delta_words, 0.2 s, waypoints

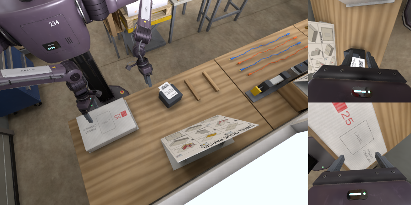R -339 762 271, 9 92 -38, 1 -38 -92, 97. L -30 753 464, 23 86 -45, -39 50 77, 41. Base. Camera 908, 0 91 41, 100 -1 0

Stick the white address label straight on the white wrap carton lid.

R right 7 up 1 near 6 tipaway 2 cw 8 tipright 1 close 2 L right 0 B500500500
